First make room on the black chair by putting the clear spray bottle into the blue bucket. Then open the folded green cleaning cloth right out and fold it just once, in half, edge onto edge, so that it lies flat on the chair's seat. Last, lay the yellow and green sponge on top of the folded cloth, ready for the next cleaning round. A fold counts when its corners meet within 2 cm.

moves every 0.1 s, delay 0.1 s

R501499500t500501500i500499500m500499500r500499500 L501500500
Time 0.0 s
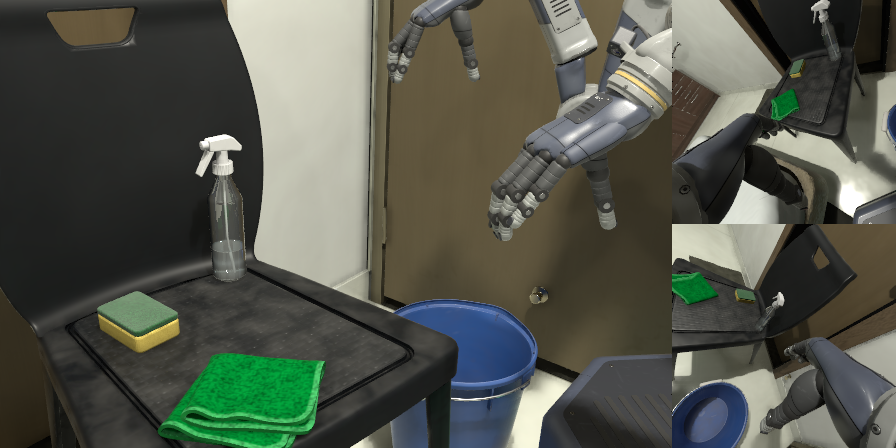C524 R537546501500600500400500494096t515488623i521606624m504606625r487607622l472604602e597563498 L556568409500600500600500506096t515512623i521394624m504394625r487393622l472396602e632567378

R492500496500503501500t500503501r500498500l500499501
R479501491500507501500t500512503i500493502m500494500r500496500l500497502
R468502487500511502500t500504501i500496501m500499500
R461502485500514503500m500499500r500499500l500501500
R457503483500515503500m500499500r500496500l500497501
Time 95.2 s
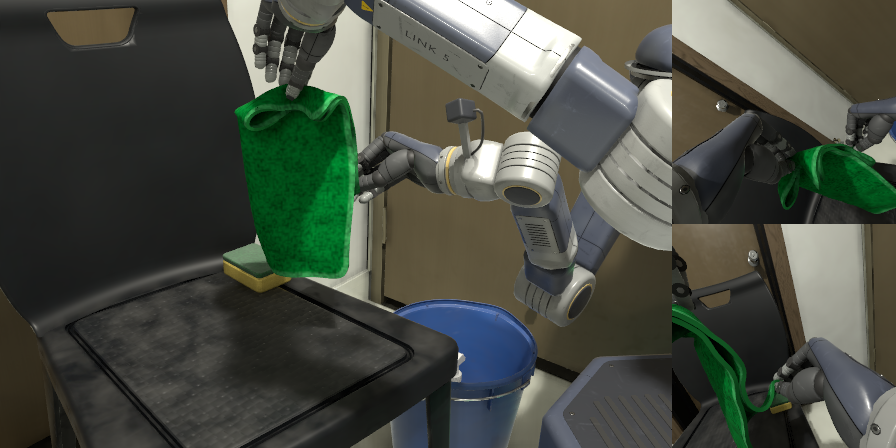C524 R502572455413550502480463591000t514538625i522550626m504547626r487547622l473549609e581619468 L488537436473588540498541409002t514466625i524449626m504450626r487453622l473451610e557537359

R496469505520495494500 L502500481
R496469503520495494500 L502502481e505501488
R495469501520494494500 L502505483
R495469499520494493500 L502507484
R496469497520495493500 L501510485
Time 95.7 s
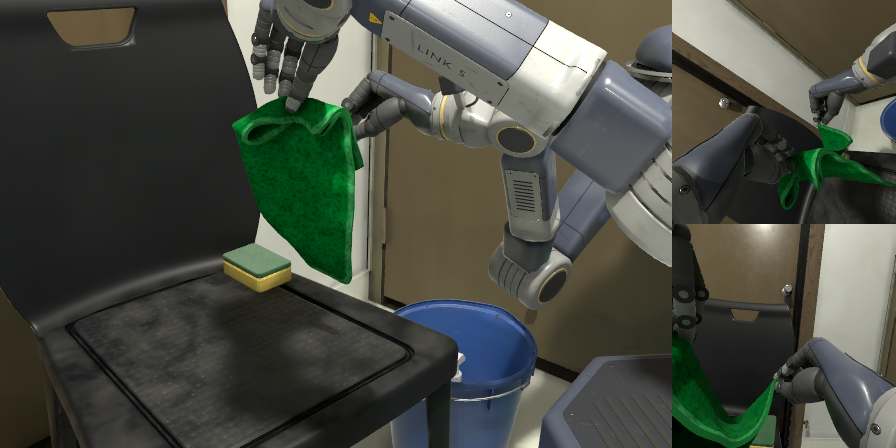C524 R499555457420558514465436568000t515538625i522550626m504547626r487547622l473549609e571611467 L488539426473588540498541409002t514466625i524449626m504450626r487453622l473451610e559538352

R496469495520495493500e480478499 L502513487
R496470494520494493500e480477500 L503516491
R497470493520494494500 L503517495
R497470493520494494500 L502518497
R497470493520494493500 L502518497
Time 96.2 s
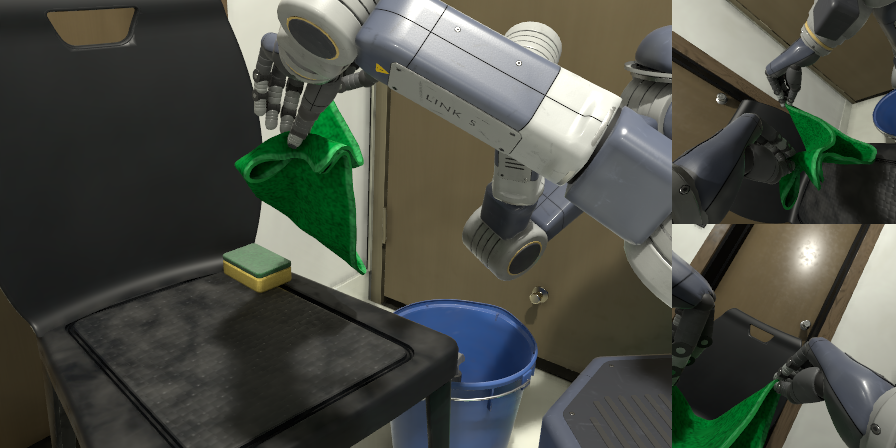C524 R497539454426561529450421536000t515538625i522550626m504547626r487547622l473549609e560598465 L489547420473588540498541409002t514466625i524449626m504450626r487453622l473451610e561544345

R497470493520494493500 L502518497e504511492
R497471493520495494500 L502516498e504509493
R497473494518495495500 L502509499
R498478495515496495500
R499487497508497497500
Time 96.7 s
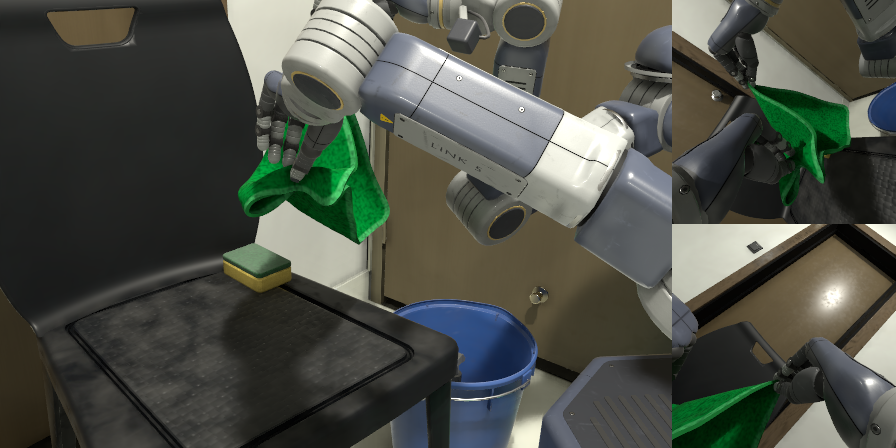C524 R495523450430557544437422501000t515539625i522550626m504547625r487547622l473549609e553584463 L490555419473588540498541409002t514466625i524449626m504450626r487453622l473451610e562549342

hold
hold
hold
hold
hold
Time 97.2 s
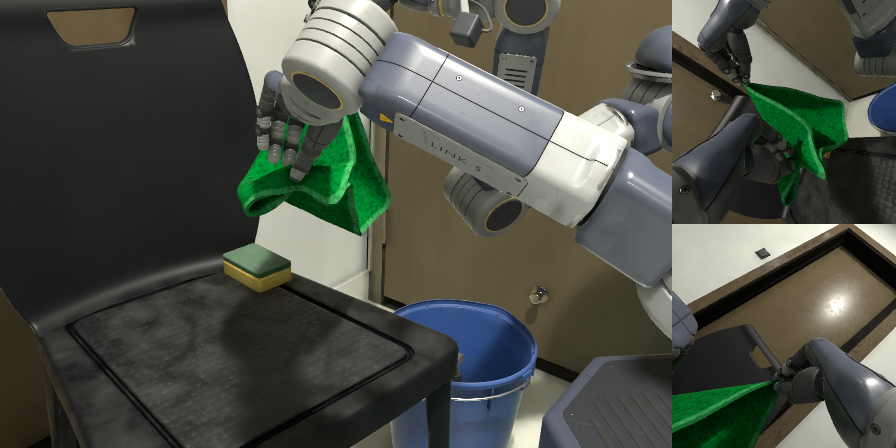C524 R494521450431556545436423496000t515539625i522550626m504547625r487547622l473549609e552580463 L490555419473588540498541409002t514466625i524449626m504450626r487453622l473451610e562549342

hold
R501499502
hold
R501500501
hold
hold
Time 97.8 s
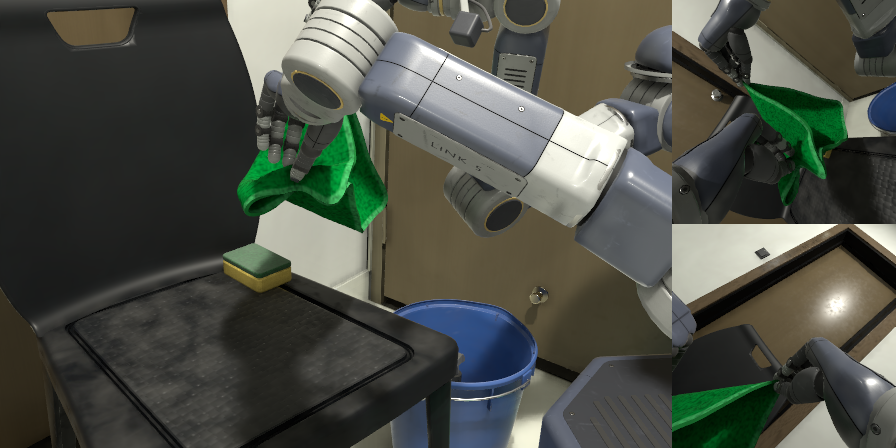C524 R494521450431556545436423496000t515539625i522550626m504547625r487547622l473549609e552581463 L490555419473588540498541409002t514466625i524449626m504450626r487453622l473451610e562549342

hold
hold
hold
hold
hold
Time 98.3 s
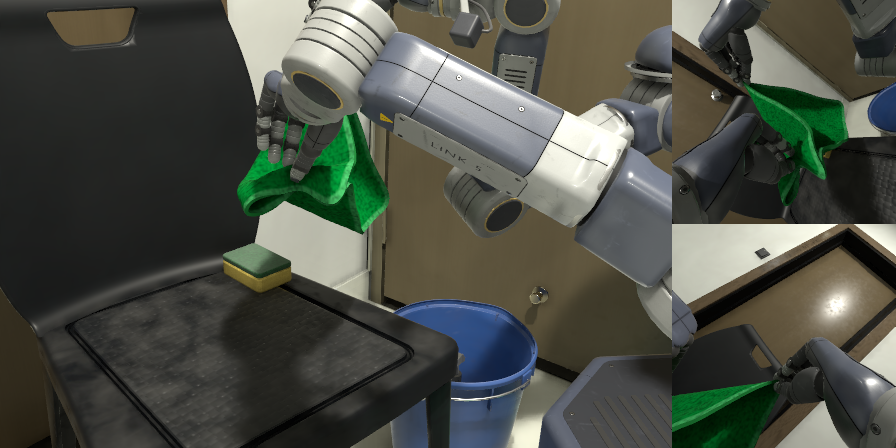C524 R494521450431556545436423496000t515539625i522550626m504547625r487547622l473549609e552581463 L490555419473588540498541409002t514466625i524449626m504450626r487453622l473451610e562549342

hold
L501507506
L502514512t504470488i496517493m501509495
L502516513t506459479i495523489m501513493
L502514512t506458478i496525488l500499500
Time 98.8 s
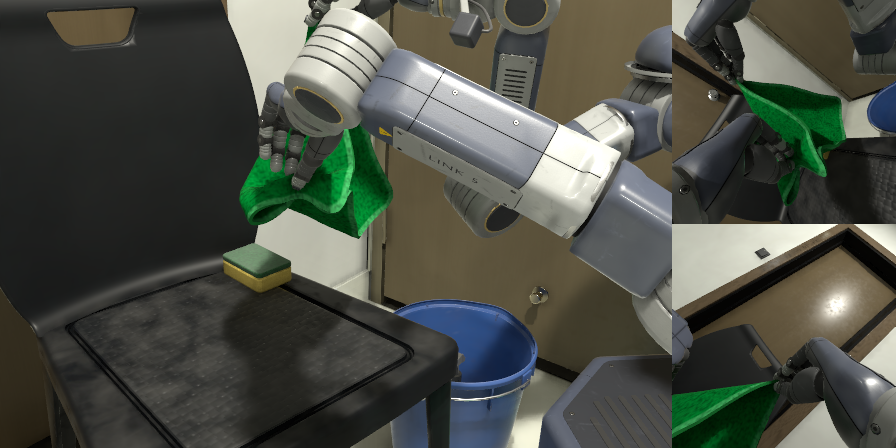C524 R494521450431556545436423496000t515539625i522550626m504547625r487547622l473549609e552581463 L490559422473588540498541409001t513465625i520448626m504450626r487453622l473451610e562551342

L502509508t505470486i500514494m500504496r499493501l499495501
Lt502496497i500492501m498488500r499484501l497480501
Lt501516500i500480501m499479499r500473501l498475500
Lt501521500i498478498r500482500l501481499
Lt500520501i498482498m500486499r501492498l502491499
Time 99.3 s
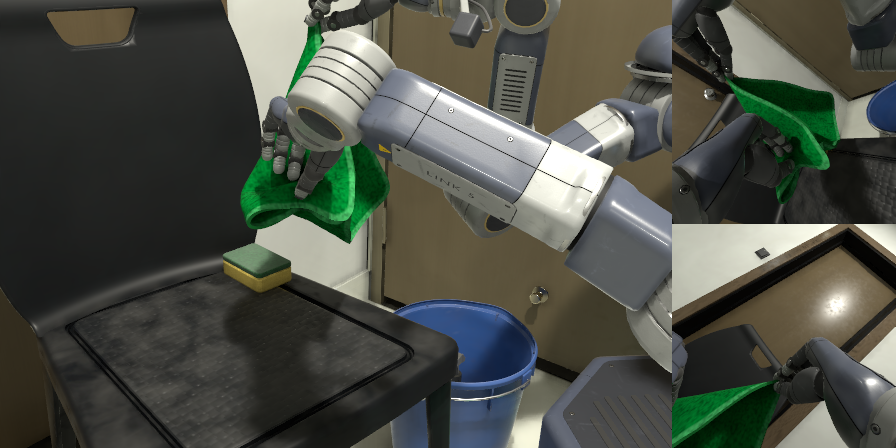C524 R494521450430556545436423496000t515539625i522550626m504547625r487547622l473549609e552581463 L490563425473588540498541409021t515470624i522435627m504434626r487431623l470430610e561554343

Lt500507500i499493499r501496498l502495499
Lm500497500
Lt500499500
hold
L501499499
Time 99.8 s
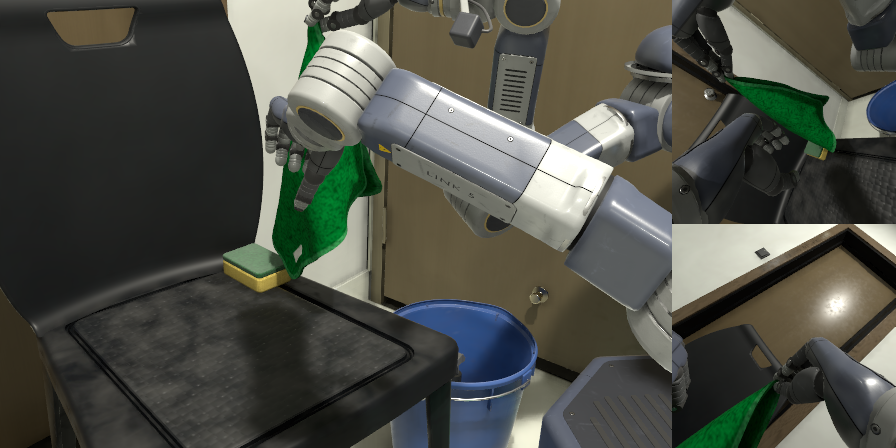C524 R494521450431556545436423496000t515539625i522550626m504547625r487547622l473549609e552581463 L490563425473588540498541409043t515482624i521424625m504425626r488425621l473422609e561554342

L503496490e504496494
L506493478501499499500t500499500i500501500m500501500
L510494468504493495500
R501499500 L512498463507487490500t500499500r500501500l500501500
L512503466510483485500t500494499i500503499m500502499e527510469
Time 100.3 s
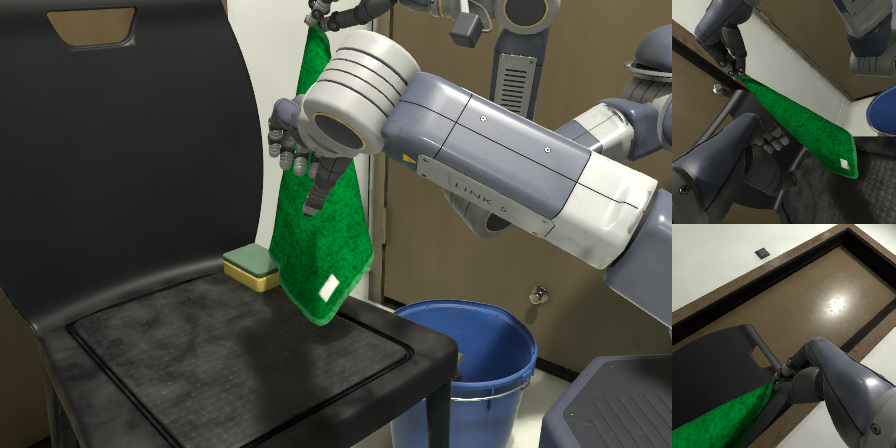C524 R494521450430556545436423496000t515539625i522550626m504547625r487547622l473549609e552581463 L493561413474587541507544411041t515481624i521425625m504425625r488424621l473422609e566554336

L512507472512481482500t500499500i500501500m500501500r500502500l500502500e529509471
L512510476513479481500t500496500i500502500m500502500
L512510478512479482500t500501500r500502500l500502500
L510508482510483485500t500496500i500502500
L507506487508488489500t500501500i500501500
